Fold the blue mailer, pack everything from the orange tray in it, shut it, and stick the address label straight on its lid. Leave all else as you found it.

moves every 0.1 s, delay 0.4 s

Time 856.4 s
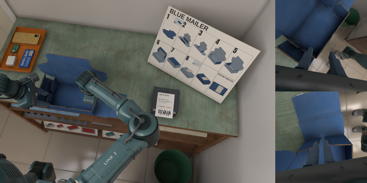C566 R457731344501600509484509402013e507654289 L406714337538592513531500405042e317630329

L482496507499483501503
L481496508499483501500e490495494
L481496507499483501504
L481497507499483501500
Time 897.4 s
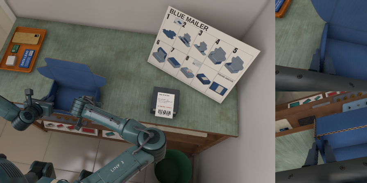C566 R454736338506592538401500517016e512665280 L403736349514568572598502479008e343651334

R502500513506499499500 L500501505
R502500513506499499500 L499501504500499502500
R502500513505500499500 L499501504500498502500
R501500513505500499500 L500501504
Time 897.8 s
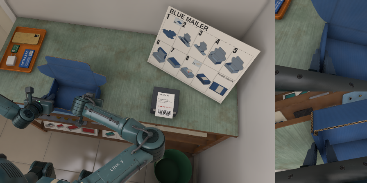C566 R455736344508588546401500517021e512667280 L403736351514568572598502479008e342650334

R501500513506500499500 L500501504
R502500513506500499500 L500501505
R502500513506500499500e498500503 L500500505
R502500513506499499500 L500500505
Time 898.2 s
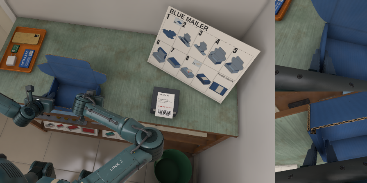C566 R456736350509584553401500516021e511668281 L403736352513568572598502480008e342651334

R501500512505499499500 L499501505
R500500507503500500500 L499501503500499501500
R500500502
hold
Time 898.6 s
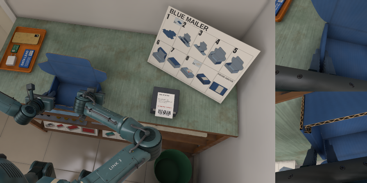C566 R456737355510579561401500516021e510669282 L403736354513568572598502480008e342650334

hold
R500502500500500500497
R500504500500500500496
R499505500500500500497
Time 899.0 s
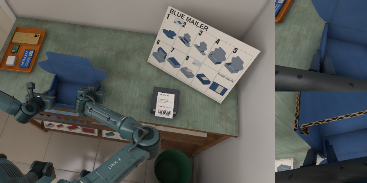C566 R456736358510576564401500516021e509670282 L403736355513568572598502480008e341650334

R499505500
R500504501500500500497
R500503501
R500502500500500500497
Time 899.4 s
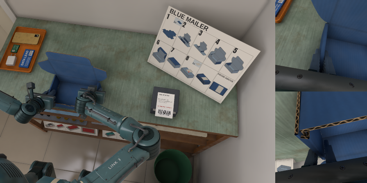C566 R456738358510576564401500516015e509670282 L403736355513568572598502481008e341650334

hold
hold
hold
hold
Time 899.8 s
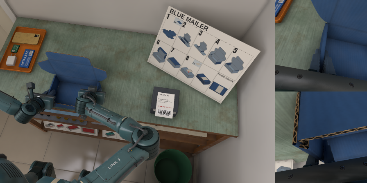C566 R456739358510576564401500516010e508671282 L403736355513568572598502481008e341650334

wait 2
R499502500
R499503500
R499504500
R499505500
hold
R500506500
R500506500
R499507500
R499507500
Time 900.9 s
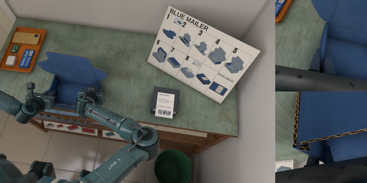C566 R456739358511576564401500516010e508672282 L403736355513568572598502481008e341650334

R499507500
hold
R500506499
R500507499
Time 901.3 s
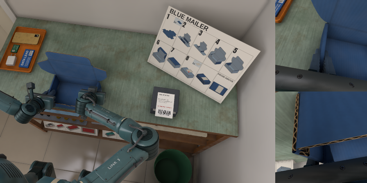C566 R456740358511576564401500516011e508672282 L403736355513568572598502481008e342650334

R500508499
R500509500
R500509499
R500510499
R500511499
R500512499
R500513500
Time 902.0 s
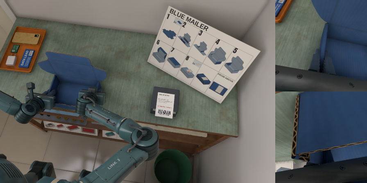C566 R456741358510576564401500516010e508672282 L403736355513568572598502481008e342650334

R500513500
R500514500
hold
R501515500
R501515501
R501516501
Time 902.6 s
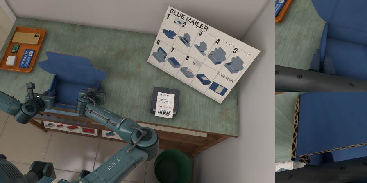C566 R456741358510577563401500516010e508673282 L403736355512568572598502481008e342651334

R500517501
R500518501
R501501501500500500500 L501501502500500500500
R501501501
L500501501
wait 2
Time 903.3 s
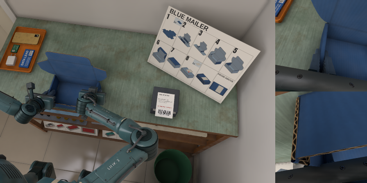C566 R456741358510578562401499516011e508672282 L403736355513568572598502481008e341651334

R500502501
R500502501503500499497
hold
R500502501503500499497
R500502501502500499497
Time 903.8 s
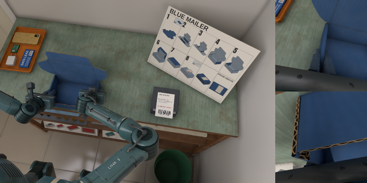C566 R456741358509578562401499516010e508672282 L403736355513568572598502481008e341651334

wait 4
R500503501
hold
R500504500
R500505500
R500506500
hold
R500507500
hold
R500508500
R501509500
hold
hold
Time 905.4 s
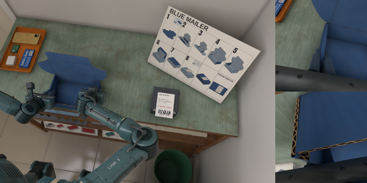C566 R456741358510578562401499516010e508673282 L403736355512568572598502482008e341651334

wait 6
R501509500503499498495
R501509500502499497500
R501509500502499497500
R501509500502499497500
R502509500502499496500
hold
R502509500502500496500
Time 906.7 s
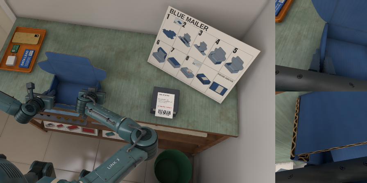C566 R456741358511578562401501516009e507673283 L403736355512568572598502482008e341651334

hold
hold
hold
hold
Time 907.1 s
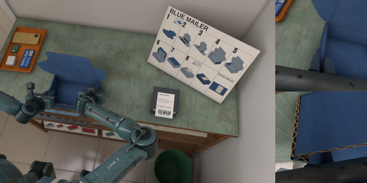C566 R456741358512578562401502516009e507673283 L403736355512568572598502482008e341651334

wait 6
R502509500502500496506
hold
hold
hold
R502509500
R502510500
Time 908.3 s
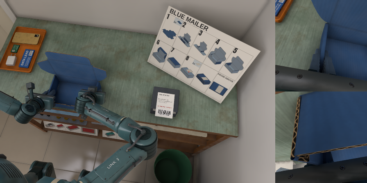C566 R457741358512577562401503516010e507673283 L403736355512568572598502482008e341651334

R502511500
R502512500
hold
R502513500
R502514500
hold
R502515500501500498506
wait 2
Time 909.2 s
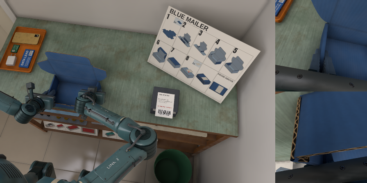C566 R457741358512577562401503515010e507673283 L403736355512568572598502482008e341651334

R502514500
hold
hold
hold
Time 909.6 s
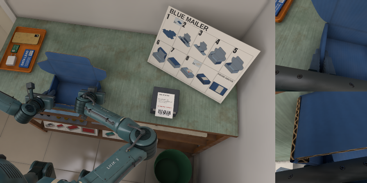C566 R457742358512577562401503516010e507673283 L403736355512568572598502482008e341651334

R502512500501500498490
R501509500502500499500
R501507500502500500500
R500504500502500500500
hold
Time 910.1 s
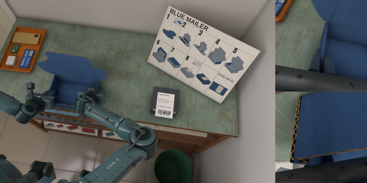C566 R456742358512577562401503516010e507673283 L403736355512568572598502482008e341651334

hold
L500500500500500500500
hold
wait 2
L501501501500500500514
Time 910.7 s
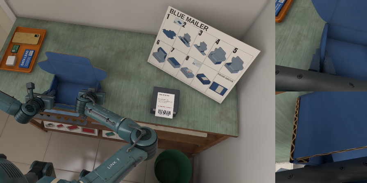C566 R456742358511577562401502516009e507673282 L403736355512568572598501482008e341651334

L502501501500501501512
hold
hold
hold
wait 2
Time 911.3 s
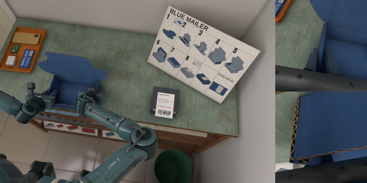C566 R456742358511577562401502516009e507673283 L404736355513568572598502481020e342651334

hold
L500501503
L501502507499499501500
L501502510498499501500
L502502512497499501500
L502501513
L502501512498500501500
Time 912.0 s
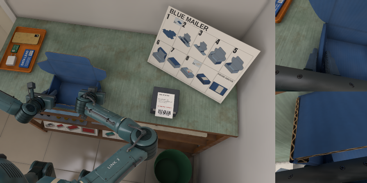C566 R456742358511577562401502516009e507673282 L404736356512569572598503481020e342651334

L501502511498500501500
L501502512498499501500
L502502512498499501500e503497500
L502502512498499501500
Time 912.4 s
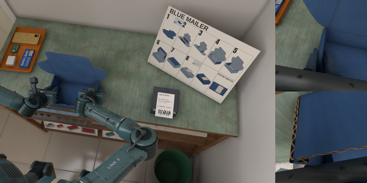C566 R456742358511577562401502516009e507673282 L405737361511572569598503482020e342650334

L502502511
L501501508499500500500
R498504499502495500500
L500501505
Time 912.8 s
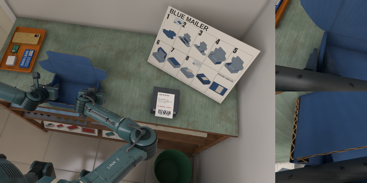C566 R457742358513577562402502519009e507674283 L405737365509574566598504483020e342649334

hold
hold
hold
R499504499
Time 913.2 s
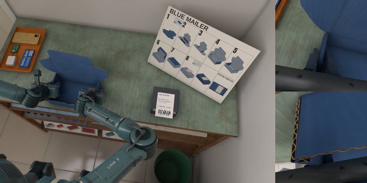C566 R457742358513577562402501520009e507674283 L406737367509575565598503482020e342649334

hold
L500500501
L499498501501500500503
L499496501
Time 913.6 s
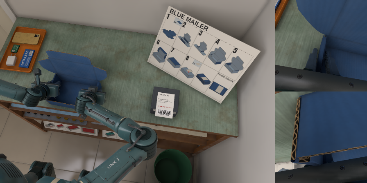C566 R457742358512577562402501518009e507673283 L406737367509575565598503483020e342649334

L500495501501500500486
L500496500
L500499500
hold
hold
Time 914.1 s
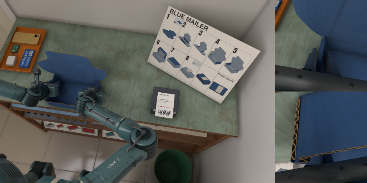C566 R456742359511577563401501516009e507673282 L405736367509575566598503483024e342648334

L501501500500500501494
L500501500500500501494
L500501500500499501495
L500501500500499501495
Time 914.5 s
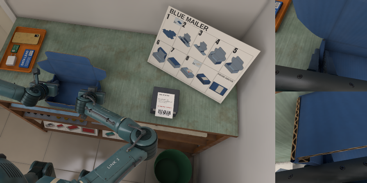C566 R456742358511577562401501516009e507673282 L405735367509575566598503483011e341648334

hold
hold
hold
hold
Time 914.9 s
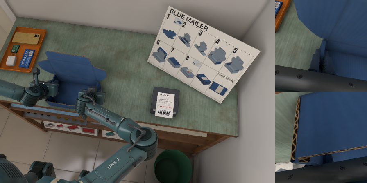C566 R456742358511577562401501516009e507673282 L405735367510575566598503483008e341648335

hold
hold
hold
hold
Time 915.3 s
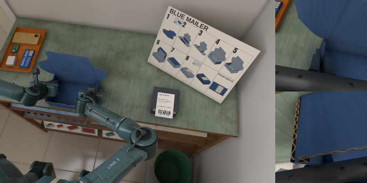C566 R456742358511577562401501516009e507673282 L405735367510575566598503482008e341648334

hold
hold
hold
hold
hold
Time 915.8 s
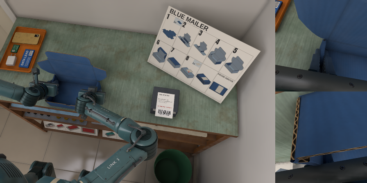C566 R456742358511577562401501516009e507673282 L405735367510575566598503482008e341648334

hold
L501501501500499501506
hold
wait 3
L500502500
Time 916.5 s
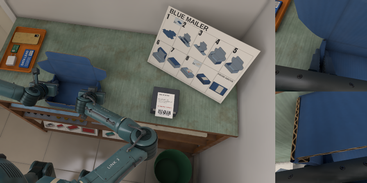C566 R456742358511577562401501516009e507673282 L405735367510575566598503482009e341648335

hold
L501503501
L501503501
L501504501
L500505500
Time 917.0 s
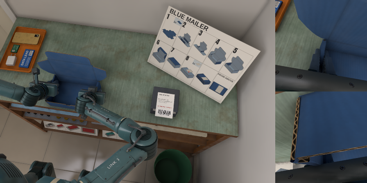C566 R456742358511577562401501516009e507673282 L405736367510575566598503483009e341648335

L500506501
L500507501
L500508501
L500509500
L500510501
L500510501500499502506
L500511501
L501512500e507502500
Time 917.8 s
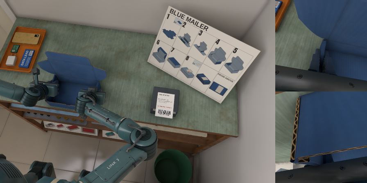C566 R456742358511577562401501516009e507673282 L405736367510574566598502483009e341649334

L501511500499500501506
L501511500499499502500
L501511500
L501511500
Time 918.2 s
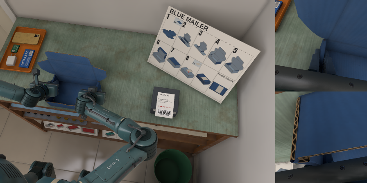C566 R456742358511577562401501516009e507674282 L405736367510574567598503482010e342649334

L501511500
L501512500
L501512500
L501513500
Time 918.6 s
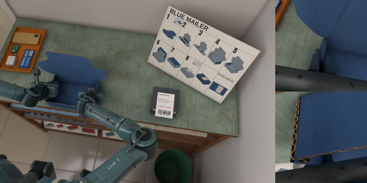C566 R456742358511577562401501516009e507674282 L405737367510575566598503482010e342649334

L501514500
L501514500
L501514500
L501515500
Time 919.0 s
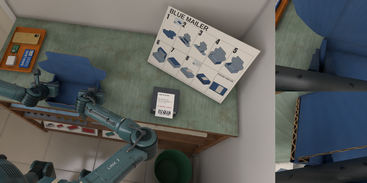C566 R456742358511577562401501516009e507674282 L405738367510575565598503482010e342649335

L501515500
L501516500
hold
hold
